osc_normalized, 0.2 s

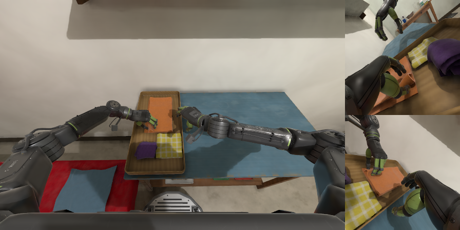R 467 -51 891, 28 20 -94, 77 53 34, 70, tips 15 4 125, 21 89 126, 4 89 125, -12 90 121, -28 91 109. L 499 126 796, 1 -35 -94, -3 94 -35, 34, tips 15 -23 124, 24 -72 125, 6 -72 125, -10 -40 66, -21 -39 59. Base. Head 0 51. Camera 99 0 1411, 62 0 -78, 0 -100 0

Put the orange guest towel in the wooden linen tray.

[0.000, 0.000, 0.000, 0.000, 0.000, 0.000, -0.47, 0.000, 0.000, 0.000, 0.000, 0.000, 0.000, 0.000, 0.000, 0.000, 0.000, 0.000, 0.000, 0.000, 0.000, 0.000, 0.000, 0.008, -0.005, 0.014, 0.002, 0.001, 0.53, 0.004, -0.034, -0.006, 0.000, 0.027, -0.003, 0.000, 0.025, -0.003, 0.000, 0.000, 0.000, -0.001, 0.000, -0.007, 0.000, 0.000, 0.000, 0.000, 0.000]
